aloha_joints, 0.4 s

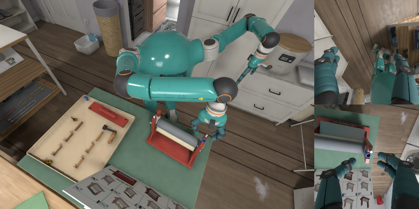R joints 129 41 -74 73 106 -97 6, 542 -15 251, 10 6 -99, 55 83 11, 50, tips 0 -34 146, 12 34 147, -12 33 147. L joints 113 137 -73 136 -62 98 -38, 240 420 182, 0 0 -100, 42 -91 0, 126, tips 0 75 145, 12 -74 147, -12 -74 147. Torso joints 427. Base. Camera 725 -290 782, -55 19 -81, 27 96 5
[1.978, 2.389, -1.282, 2.374, -1.079, 1.707, -0.666, 1.00, 0.000, 0.075, 0.145, 0.012, -0.074, 0.147, -0.012, -0.074, 0.147, 2.255, 0.719, -1.296, 1.283, 1.851, -1.697, 0.112, 0.40, 0.000, -0.034, 0.146, 0.012, 0.034, 0.147, -0.012, 0.033, 0.147, 0.427, 0.000, 0.000, 0.000]

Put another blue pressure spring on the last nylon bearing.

[1.978, 2.389, -1.282, 2.375, -1.079, 1.707, -0.666, 1.00, 0.000, 0.075, 0.145, 0.012, -0.074, 0.147, -0.012, -0.074, 0.147, 2.295, 0.680, -1.300, 1.127, 1.901, -1.832, 0.082, 0.40, 0.000, -0.034, 0.145, 0.012, 0.033, 0.147, -0.012, 0.033, 0.147, 0.427, 0.000, 0.000, 0.000]
